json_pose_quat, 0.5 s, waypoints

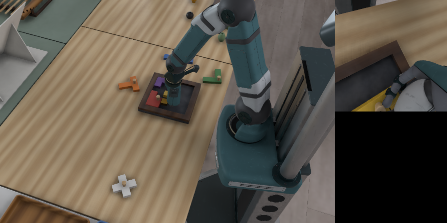R 331 -210 52, 14 -63 -76, -7 76 -64, 10, tips 20 15 126, 20 39 111, 5 40 64. Base. Camera 297 764 1151, 3 -63 -78, -99 -10 4
{"arm": {"position": [0.331, -0.210, 0.052], "rotation": [0.055, -0.058, 0.937, -0.340], "gripper": 0.010, "thumb": [0.020, 0.015, 0.126], "index": [0.020, 0.039, 0.111], "middle": [0.005, 0.040, 0.064]}, "base": [0.000, 0.000, 0.000]}

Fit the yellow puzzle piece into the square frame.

{"arm": {"position": [0.333, -0.208, 0.040], "rotation": [0.055, -0.059, 0.937, -0.340], "gripper": 0.000, "thumb": [0.021, 0.022, 0.125], "index": [0.019, 0.035, 0.108]}, "base": [0.001, 0.000, 0.000]}
